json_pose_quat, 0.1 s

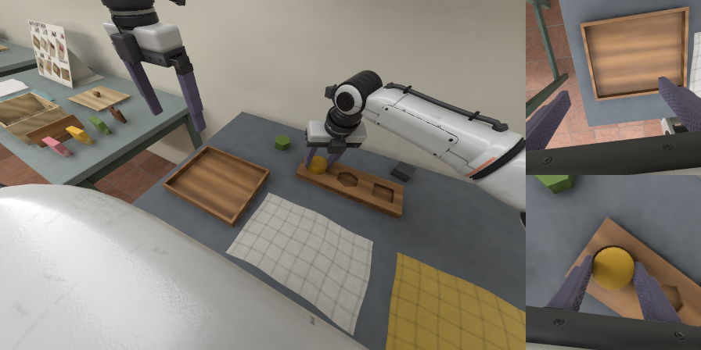R 561 73 45, 23 12 -97, 46 -89 0, 57. L 363 389 220, 0 0 -100, 0 -100 0, 128. Base. Camera 138 37 445, 56 31 -76, 48 -88 0
{"right": {"position": [0.561, 0.073, 0.045], "rotation": [0.031, -0.963, -0.235, -0.127], "gripper": 0.057}, "left": {"position": [0.363, 0.389, 0.220], "rotation": [0.000, -1.000, -0.001, 0.000], "gripper": 0.128}, "base": [0.000, 0.000, 0.000]}

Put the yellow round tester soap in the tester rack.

{"right": {"position": [0.561, 0.073, 0.041], "gripper": 0.053}}
